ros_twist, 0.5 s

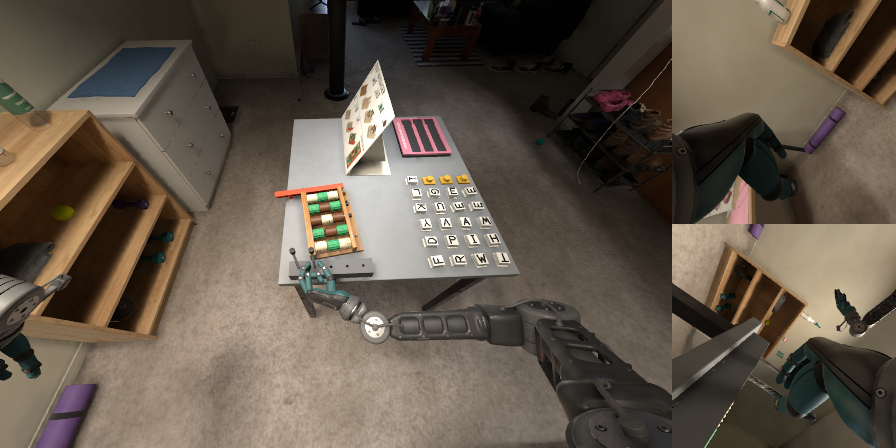R 473 -52 93, 100 -8 -1, 8 100 0, 17, tips 15 32 124, 23 63 125, 6 64 125, -10 40 65. L 427 545 185, -47 16 -87, -28 -96 -2, 21, tips 15 -21 124, 15 -72 125, 7 -44 74, -10 -41 66. Base. Head -20 57. Camera 225 -24 695, 51 -19 -84, -35 -94 0

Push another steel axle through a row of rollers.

right_twist: {linear: {x: 0.020, y: -0.002, z: -0.002}, angular: {x: 0.00, y: 0.00, z: 0.00}}
right_gripper: {position: 0.011}
right_thumb: {thumb_x: 0.002, thumb_y: 0.011, thumb_z: -0.003}
right_index: {index_x: -0.002, index_y: -0.004, index_z: -0.002}
right_middle: {middle_x: 0.000, middle_y: -0.002, middle_z: -0.002}
right_ring: {ring_x: 0.002, ring_y: 0.000, ring_z: -0.004}
left_twist: {linear: {x: 0.000, y: 0.000, z: 0.000}, angular: {x: 0.00, y: 0.00, z: 0.00}}
left_gripper: {position: 0.021}
left_thumb: {thumb_x: 0.000, thumb_y: 0.000, thumb_z: 0.000}
left_index: {index_x: 0.000, index_y: 0.000, index_z: 0.000}
left_middle: {middle_x: 0.000, middle_y: 0.000, middle_z: 0.000}
left_ring: {ring_x: 0.000, ring_y: 0.000, ring_z: 0.000}
cmd_vel: {linear: {x: 0.000, y: 0.000}, angular: {z: 0.000}}
head: {pan: 0.00, tilt: 0.00}
